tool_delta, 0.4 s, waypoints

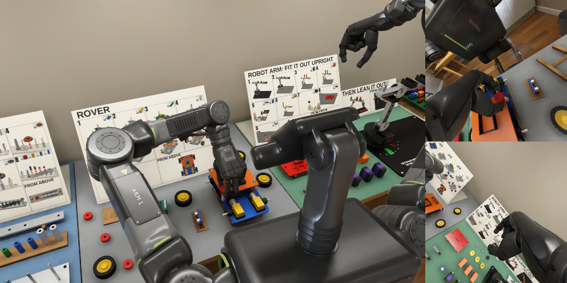R 387 349 768, 0 100 0, -67 0 74, 17, tips 15 24 124, 15 69 126, 7 44 74, -10 40 66, -21 40 59. L 38 659 573, 0 100 0, -46 0 89, 24, tips 15 -27 125, 23 -66 125, 7 -66 125, -10 -40 66, -21 -39 59. Base. Camera 758, 0 64 77, 100 0 0

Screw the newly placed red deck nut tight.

R500500500500500500501t500500501i500499500m500500500r500500500l500500501 L500500500500500500481t500495499i500505500m500508500r500500499l500500500 B500500500
